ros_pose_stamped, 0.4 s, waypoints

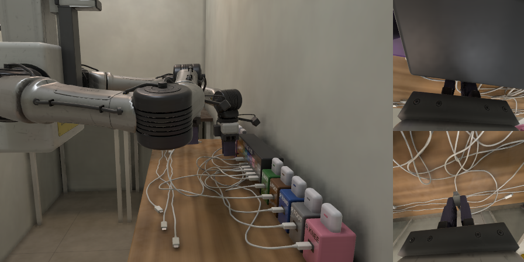R 444 -82 129, 5 0 -100, 1 -100 0, 12. L 581 68 50, 5 0 -100, 1 -100 0, 15. Base. Camera 392 -934 333, 8 98 -21, 100 -8 1
right_pose: {position: {x: 0.4436, y: -0.0816, z: 0.1293}, orientation: {x: 1.000, y: 0.004, z: 0.026, w: 0.000}}
right_gripper: {position: 0.0118}
left_pose: {position: {x: 0.5808, y: 0.0676, z: 0.0498}, orientation: {x: 1.000, y: 0.005, z: 0.026, w: 0.001}}
left_gripper: {position: 0.0148}
base: {forward: 0.0000, left: 0.0000, turn_left: 0.000}

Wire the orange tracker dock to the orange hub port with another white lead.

right_pose: {position: {x: 0.4441, y: -0.0812, z: 0.1299}, orientation: {x: 1.000, y: -0.001, z: 0.026, w: 0.001}}
right_gripper: {position: 0.0000}
left_pose: {position: {x: 0.5908, y: 0.0668, z: 0.0478}, orientation: {x: 1.000, y: 0.005, z: 0.029, w: -0.003}}
left_gripper: {position: 0.0000}
base: {forward: 0.0000, left: -0.0005, turn_left: 0.000}
